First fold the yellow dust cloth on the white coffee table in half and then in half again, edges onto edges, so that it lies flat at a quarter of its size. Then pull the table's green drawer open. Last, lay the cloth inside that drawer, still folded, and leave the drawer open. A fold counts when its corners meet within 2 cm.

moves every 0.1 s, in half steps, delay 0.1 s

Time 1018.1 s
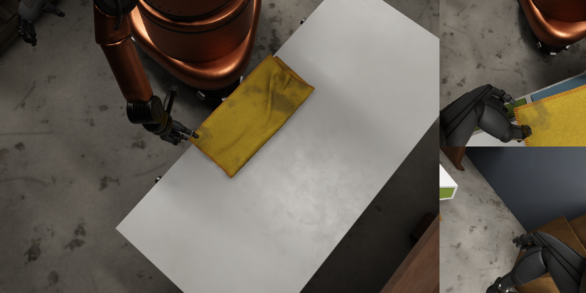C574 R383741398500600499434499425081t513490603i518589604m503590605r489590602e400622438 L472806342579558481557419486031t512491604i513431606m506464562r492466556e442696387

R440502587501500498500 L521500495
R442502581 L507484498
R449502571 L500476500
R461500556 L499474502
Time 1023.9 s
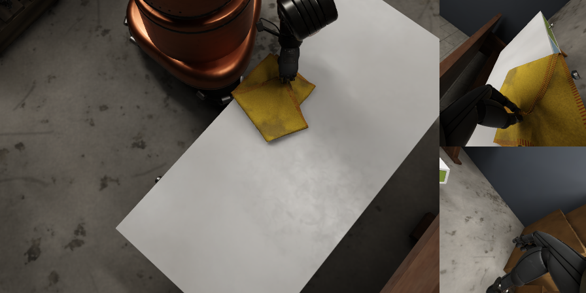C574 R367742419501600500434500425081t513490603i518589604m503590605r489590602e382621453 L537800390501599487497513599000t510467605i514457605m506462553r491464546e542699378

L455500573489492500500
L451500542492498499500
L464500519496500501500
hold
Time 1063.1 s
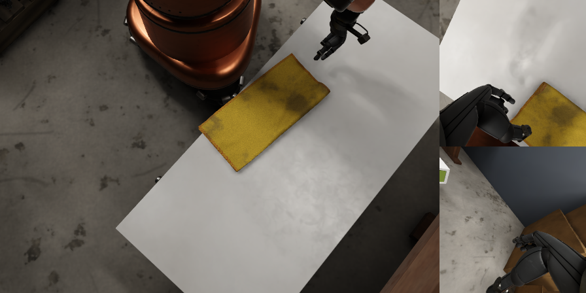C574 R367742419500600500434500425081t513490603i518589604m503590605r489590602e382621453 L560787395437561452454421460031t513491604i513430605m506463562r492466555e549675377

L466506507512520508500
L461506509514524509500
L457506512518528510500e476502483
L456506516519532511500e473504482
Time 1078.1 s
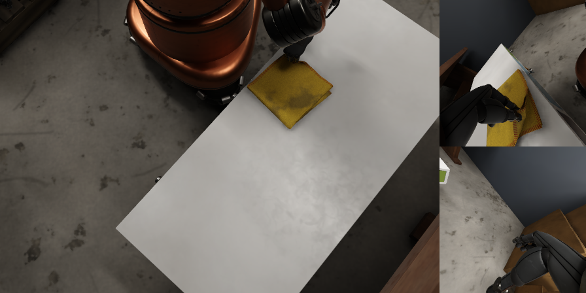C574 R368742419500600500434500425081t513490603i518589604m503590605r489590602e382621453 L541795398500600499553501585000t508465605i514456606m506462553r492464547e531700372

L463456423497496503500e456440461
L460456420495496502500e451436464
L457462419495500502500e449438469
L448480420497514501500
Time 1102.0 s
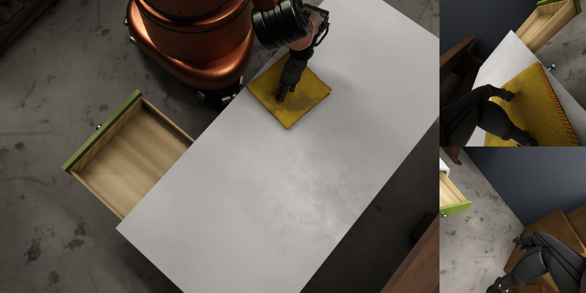C574 R367742419500600500434500425081t513490603i518589604m503590605r489590602e382621453 L537804381500600499538501592081t512509604i520415605m505415605r491466556e525698368

L460504458500492500500t502497501i500498499
L456504457500492500500t502496501i500501501
L457504455500492500500t502495502i500502502m500497501
L458502456500492500500e464488487
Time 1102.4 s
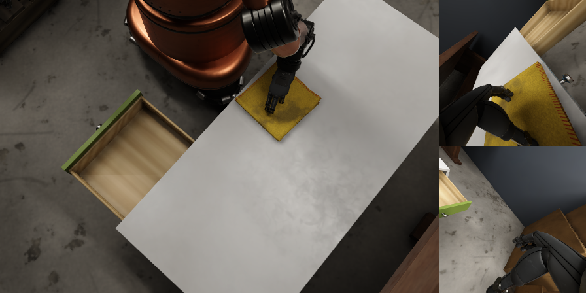C574 R367742419500600500434500425081t513490603i518589604m503590605r489590602e382621453 L529804371500600498532502595081t512509604i520413604m505415605r491466556e519693365

L460502458499492502500t502495502
L466504465499494502500t502495501
L478504479500496500500
L490504492t501497501i500502501
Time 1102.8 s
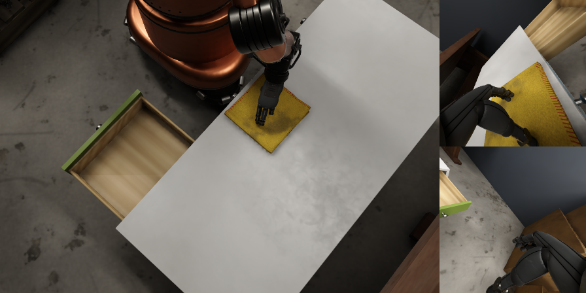C574 R367742419500600500434500425081t513490603i518589604m503590605r489590602e382621453 L522804363500600498527502596081t513507604i520414605m505414606r491466556e513690362

Lt500494502i500505501m500502500r501500498
Lt500488503i500508502m500506500
Lt500482503i500509501m500509500r500500497
Lt501484503m500507500
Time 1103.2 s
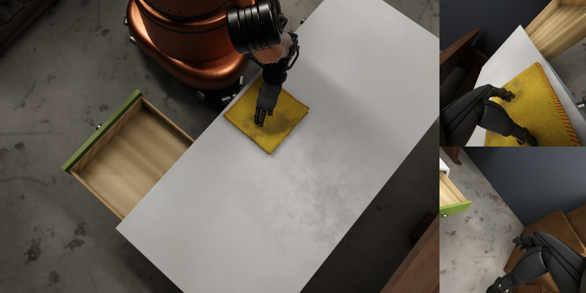C574 R367742419501600500434500425081t513490603i518589604m503590605r489590602e382621453 L521803363500600499527501596071t512503605i520421607m505419606r492466554e512689362

Lt501490502i500503500m500503500r500500498
Lt501496500i500500499r500500498
Lt501498500i500499499m500498500r500500498
Lt501500500i500498500r500500498
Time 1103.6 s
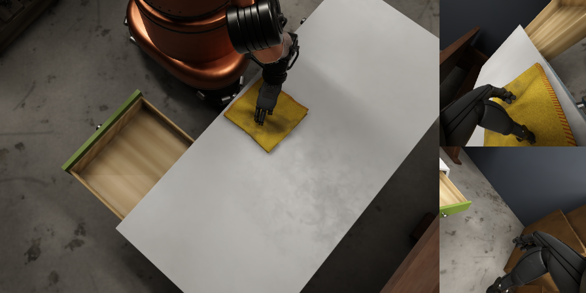C574 R367742419501600500434500425081t513490603i518589604m503590605r489590602e382621453 L521803363500600499527501596065t512500606i520423606m505422606r492466552e512689362

L495504496500500500500t501500500i500499500r500499498
L488502487504498499500m500498500r500499500
L478502477507498498500t501500500r500500501
L471502468i500499500r500501502
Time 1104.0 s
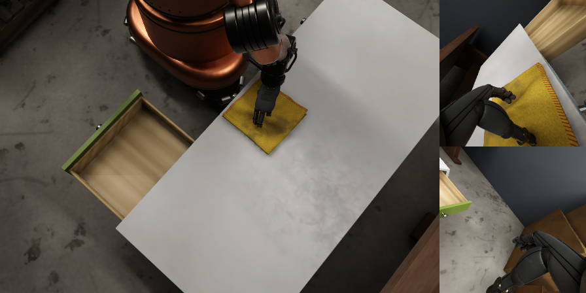C574 R367742419500600500434500425081t513490603i518589604m503590605r489590602e382621453 L520803361501600501526499597068t512502605i520422606m505421605r492465550e511688361

L463502459503498499500r500501502
L455502452502498501500r500500502
L447504447499498502500t500501499i500499499r500500502
L443504439495496502500
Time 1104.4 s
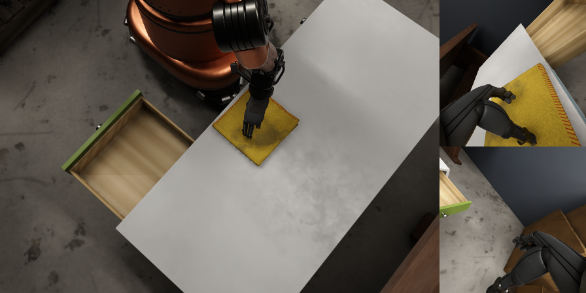C574 R367742419500600500434500425081t513490603i518589604m503590605r489590602e382621453 L510803350501600502524498597068t512502605i520422606m505420605r492466553e503684360

L438504436493496502500m501498500
L434504434t500499500m501499500
L432504434i500501500e451494500
L434502434r500500501e451498502
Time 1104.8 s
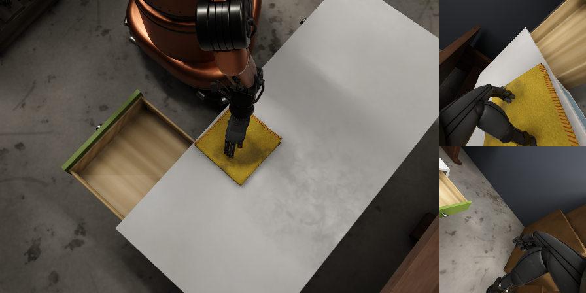C574 R367742419500600500434500425081t513490603i518589604m503590605r489590602e383621453 L496804336500600499523501597071t511505604i520421605m505420605r492466554e495683359

L434502434500498500500e461500503
L434502434e464506504
L434502434e464510506
L434502434500498500500e463514508
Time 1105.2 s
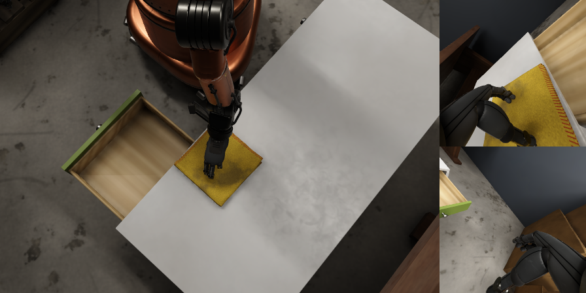C574 R367742419500600500434500425081t513490603i518589604m503590605r489590602e383621453 L483804322500600499522501598070t511504604i520422605m505420605r492466554e486683360

L434502434e462522510
L434502436
R500500500 L437502437499498502500
L439502438
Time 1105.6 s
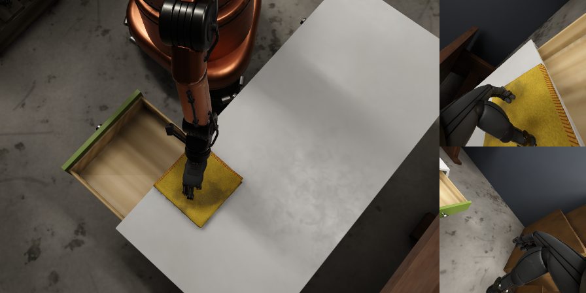C574 R367742419500600500434500425081t513490603i518589604m503590605r489590602e382621453 L470804309500600499521501598070t511504604i520422605m505420605r492466554e481686362

L445502445
L453502454
L459502460
L468502470
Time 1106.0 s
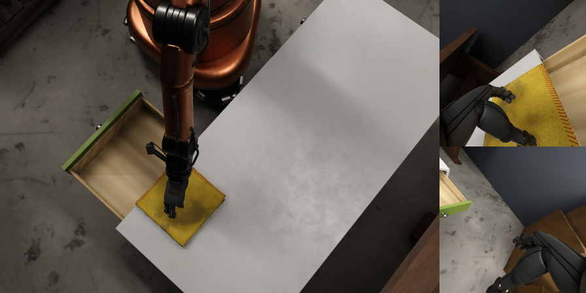C574 R367742419500600500434500425081t513490603i518589604m503590605r489590602e382621453 L458804296500600499520501598070t511504604i520422605m505420605r492466554e476697366

L478502479
hold
L498502499500498500500
L500502500
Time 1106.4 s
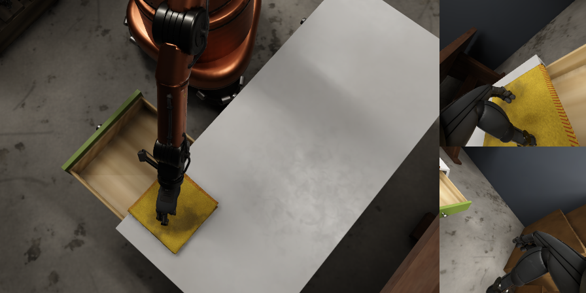C574 R367742419500600500434500425081t513490603i518589604m503590605r489590602e382621453 L456804294500600499519501598070t511503604i520422605m506420605r492466554e475701368

hold
hold
L499504502
L496506505
L491506507
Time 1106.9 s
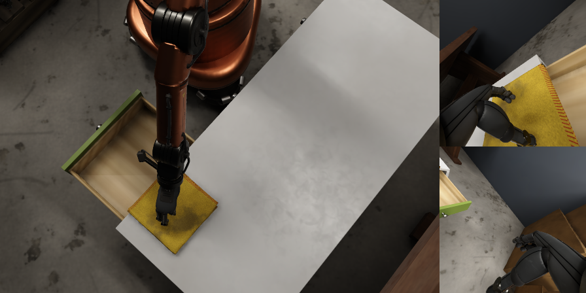C574 R367742419500600500434500425081t513490603i518589604m503590605r489590602e382621453 L455804294500600499519501598070t511503604i520422605m506420605r492466554e475701368

L488506511
L488506511
L490506509
hold
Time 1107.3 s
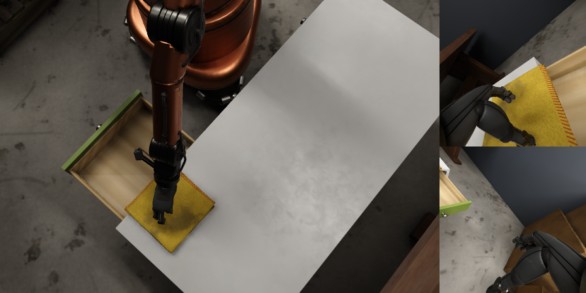C574 R367742419500600500434500425081t513490603i518589604m503590605r489590602e382621453 L453804295500600499519501598069t510503604i520422605m505420605r492466554e473701369

L498506506
hold
hold
hold
L501494503t503497500i500501500m500501500
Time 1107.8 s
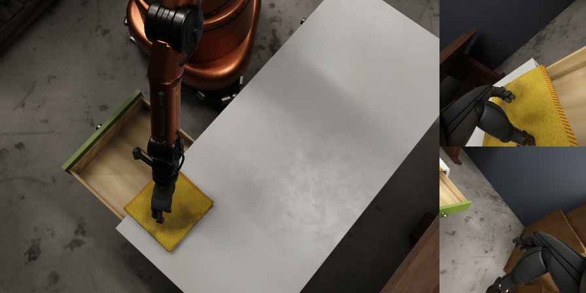C574 R367742419500600500434500425081t513490603i518589604m503590605r489590602e382621453 L452804295500600499519501598069t510503604i520422605m505419605r492466554e472701369

L501482504501504498500t503490501i500504500m500505500r500500499
L499470508504524495500t502482501i500508501m500509500r500500498
L499462515510546491500t501477499i500512500m500512499r500500498
L496462522512562483500t500501499i500503500m500504500r500500502
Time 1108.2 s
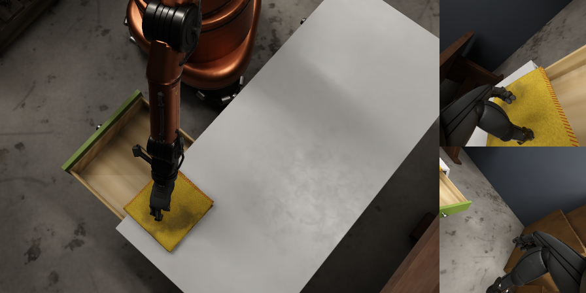C574 R367742419501600500434500425081t513490603i518589604m503590605r489590602e382621453 L452801297502600500526499596055t513493605i520426605m505424605r492466554e473694366

L491464526514570479500t500502499i500503499m500505500
L489470530514572473500t500509500i500497500m500499501
L492480529510566472500t500504500
L493492519504538482500m500498500
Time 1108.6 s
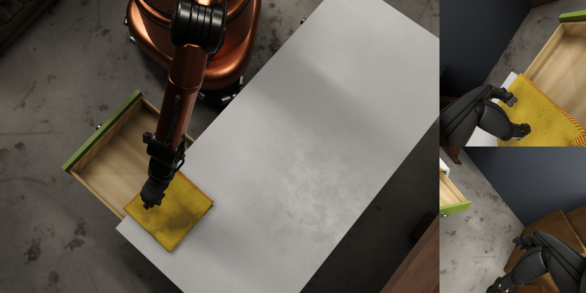C574 R367742419500600500434500425081t513490603i518589604m503590605r489590602e382621453 L451793302519598505568483572045t513489605i520432605m505431605r492466555e485686361

hold
hold
L502498501502500501500
hold
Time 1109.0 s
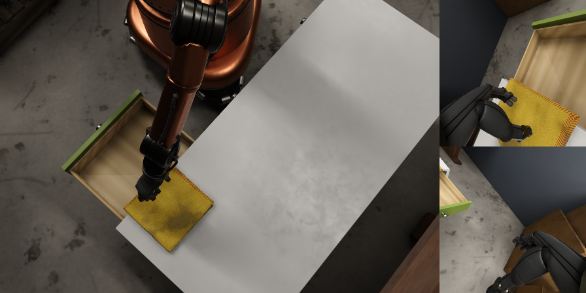C574 R367742419500600500434500425081t513490603i518589604m503590605r489590602e382621453 L450792304527596503577476559050t513492605i520430606m506429605r492466555e486685361

hold
L495498513501518490500
L493498527505538480500
L490496535507552475500
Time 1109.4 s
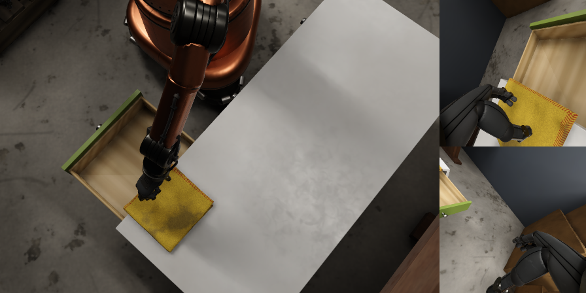C574 R367742419500600500434500425081t513490603i518589604m503590605r489590602e382621453 L450792306532595501581471550050t513492605i520430606m506429605r492466555e484684361

L488496540508560471500
L486496546509562469500
L487500548507562469500
L490504545507564469500
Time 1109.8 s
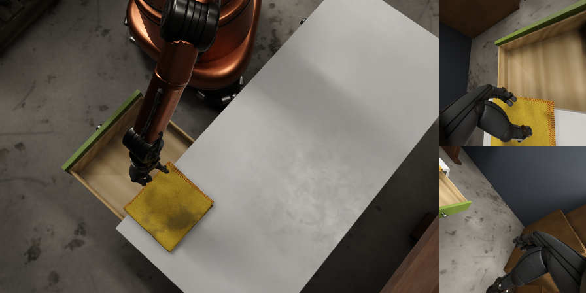C574 R367742419500600500434500425081t513490603i518589604m503590605r489590602e382621453 L448791314548587490587454515050t513492605i520430606m506429605r492466555e480683361

L492506535507562469500
L495508526500562470500
L498510518492564474500
L500512513487560476500
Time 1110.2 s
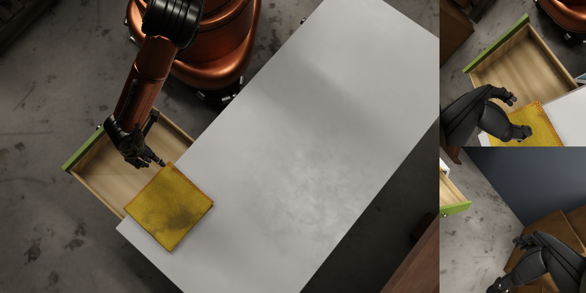C574 R367742419500600500434500425081t513490603i518589604m503590605r489590602e382621453 L447792321557575466571434474050t513492605i520430606m506429605r492466555e472683363

L501512509485556478500
L500510506486548480500
L501510504490536486500
L501506503494520492500
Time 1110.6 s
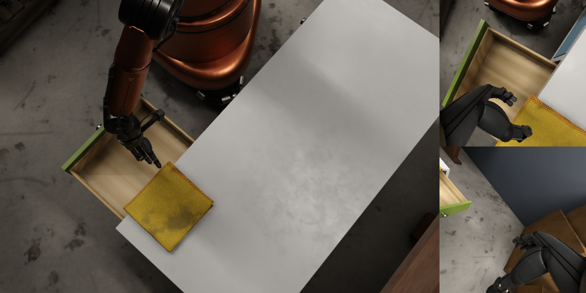C574 R367742419500600500434500425081t513490603i518589604m503590605r489590602e382621453 L447794322545560434541420456050t513492605i520430606m506429605r492466555e461681368

hold
hold
hold
L503518497
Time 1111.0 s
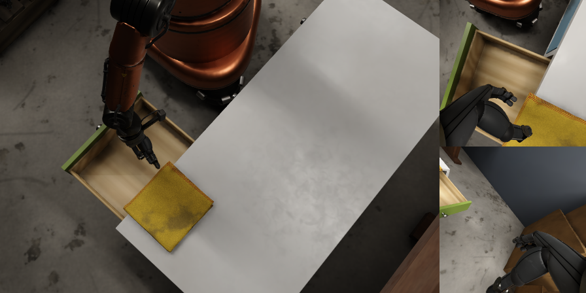C574 R367742419500600500434500425081t513490603i518589604m503590605r489590602e382621453 L447795322543558431536418455050t513492605i520430606m506429605r492466555e460681368

L505534493
L510540491
L513538488
L520534486
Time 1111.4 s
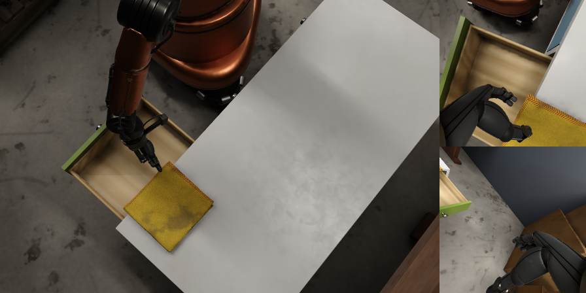C574 R367742419501600500434500425081t513490603i518589604m503590605r489590602e382621453 L448802320543558431536418455050t513492605i520430606m506429605r492466555e463692369

L523524483
L522512480
L521502482
L513486488
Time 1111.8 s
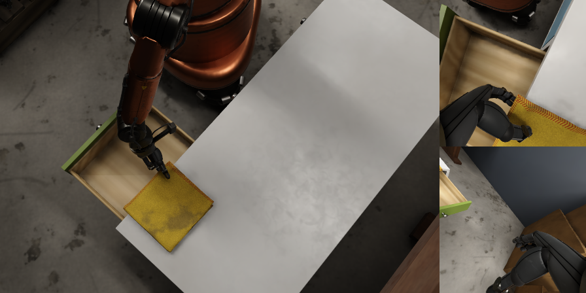C574 R367742419500600500434500425081t513490603i518589604m503590605r489590602e382621453 L453807317543558431536418455050t513492605i520430606m506429605r492466555e466697370

L504474495
L500472500
L502474501
L502484501
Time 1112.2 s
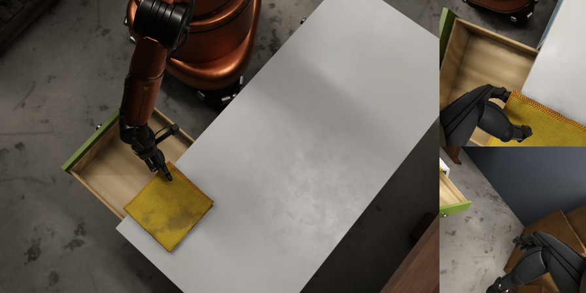C574 R367742419500600500434500425081t513490603i518589604m503590605r489590602e382621453 L454803316543558431536419455050t513492605i520428605m506429605r492466555e467692368

hold
Li501502500
hold
Lt500495500i501500500m500505500
L500500500i500499500
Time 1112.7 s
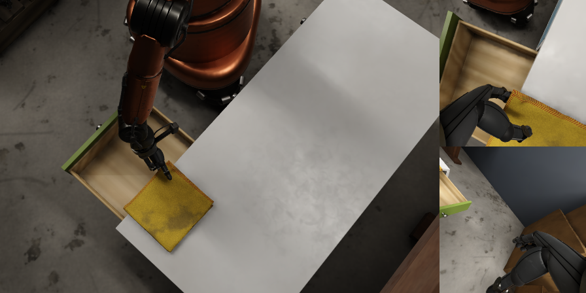C574 R367742419500600500434500425081t513490603i518589604m503590605r489590602e382621453 L454801316543558431536419455049t513491605i520428605m505430605r492466555e467689367

L499502502m500505500
L499504502t500496500m499500500
L497504501t500496500m500499500
L497504503t500496500
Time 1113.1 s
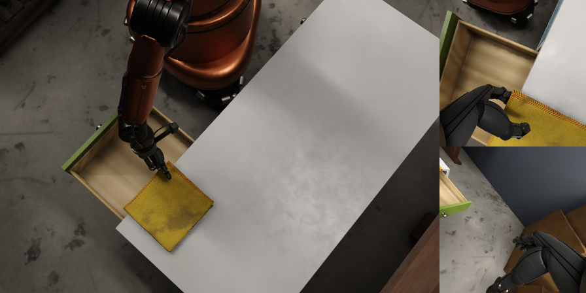C574 R367742419500600500434500425081t513490603i518589604m503590605r489590602e382621453 L454801316543558431536419455043t513486605i520428605m505433605r492466555e466690367

Lt500496500
L499502504t500496500
L499504504t500496500
L497504503t500496500
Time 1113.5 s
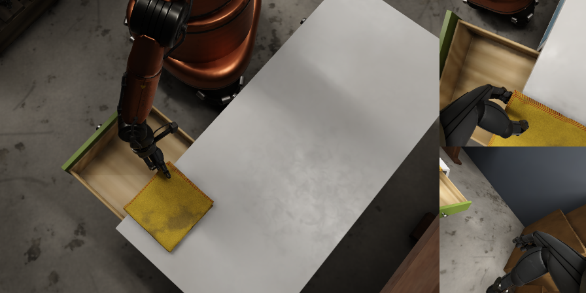C574 R367742419500600500434500425081t513490603i518589604m503590605r489590602e382621453 L454802317543558431536419455039t513481605i520427605m505432605r492466555e466690368

L497502503t500496500
L499502504t499496500
L499502504t499496500
L497504503t500496500
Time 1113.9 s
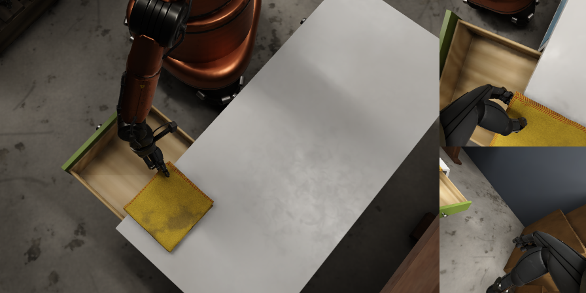C574 R367742419500600500434500425081t513490603i518589604m503590605r489590602e382621453 L453803317543558431536419455034t512476605i520427605m505432605r492466555e466691368

Lt500497500
L499502502t500496500
L499502502t500496500
L497504503t500496500
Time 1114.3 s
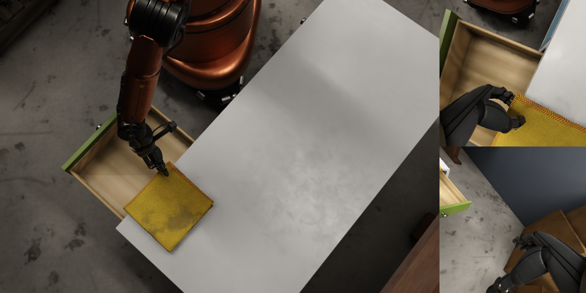C574 R367742419500600500434500425081t513490603i518589604m503590605r489590602e382621453 L453804318543558431536419455030t513472605i520427605m505432605r492466555e465692368

Lt500496500
L499502502t500496500
Lt500496500
Lt500495500
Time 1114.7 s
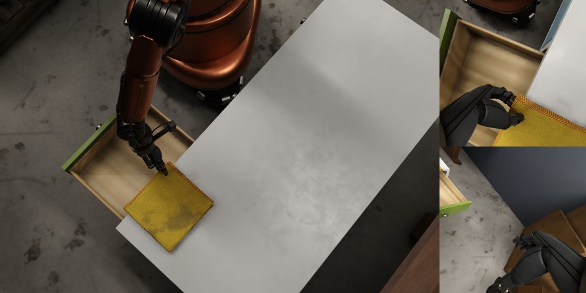C574 R367742419500600500434500425081t513490603i518589604m503590605r489590602e382621453 L452804318543558431536419455025t513467605i520427605m505432605r492466555e465693369

L500498500t500498499i500501500m500502500
Lt501491496i499506500m500506499r500500499
Lt500495500i500505500m500505500r500501500
Lt499500501i500505500m500505500
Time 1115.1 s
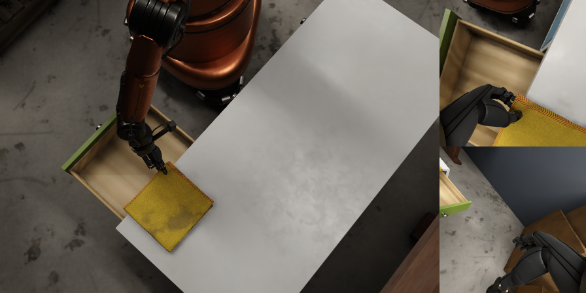C574 R367742419500600500434500425081t513490603i518589604m503590605r489590602e382621453 L452804318543558431536418455013t513460603i520432605m505437605r492466555e465693369

Lt499500501i500505500m500504501
Lt500498500i500505500m500505500
Li500505500m500505500r500499500
Li500506500m500505500
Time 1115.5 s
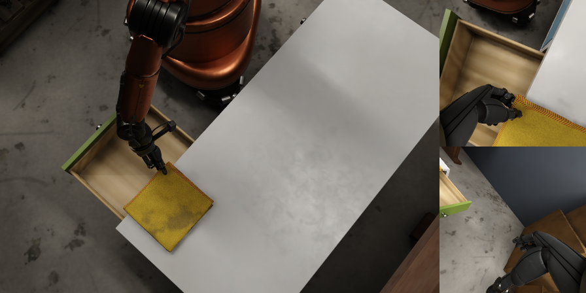C574 R367742419500600500434500425081t513490603i518589604m503590605r489590602e382621453 L452804318543558431536418455009t512461605i520437606m505441605r492467555e465693369

Li500506500m500505500
Li500506500m500505500
Li500506500m500506500
Li500506500m500506500
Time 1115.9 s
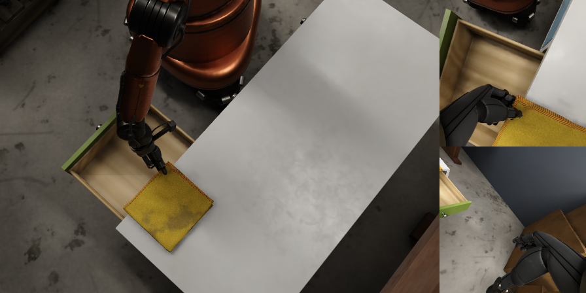C574 R367742419500600500434500425081t513490603i518589604m503590605r489590602e382621453 L452804318543558431536418455004t513461605i520444606m505446606r492466555e465693369

Li500506499m500507499
Li500507500m500507499
Li500506500m500507499
Li500501500m500508499
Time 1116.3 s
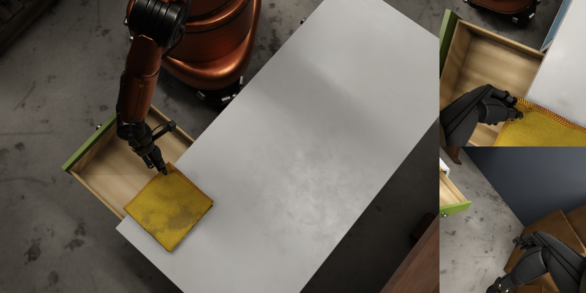C574 R367742419500600500434500425081t513490603i518589604m503590605r489590602e382621453 L452804318543558431536419455002t513464606i520449606m506451607r492466555e465693369

Lt501487496i499506498m499506497r500500499
Lm499506497r500500498
hold
Li499506498r500500498
L503496499
L503492499501500503500
